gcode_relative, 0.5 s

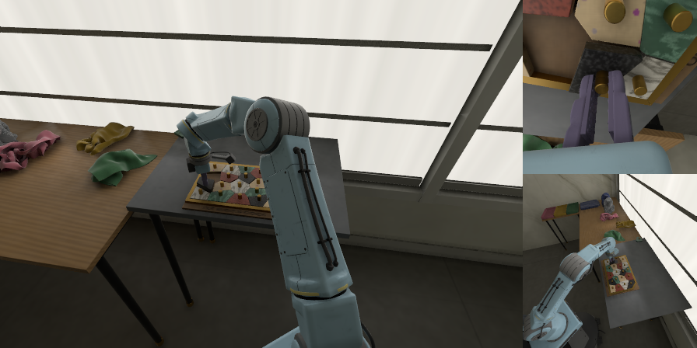R 662 27 886, 0 0 -100, -99 13 0, 12. Base. Head -27 40. Camera 16 146 1446, 68 -35 -64, -45 -89 0

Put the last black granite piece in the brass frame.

G91 G1 X-3.8 Y3.9 Z-9.3 A0.0 B0.1 C0.5 S7.9
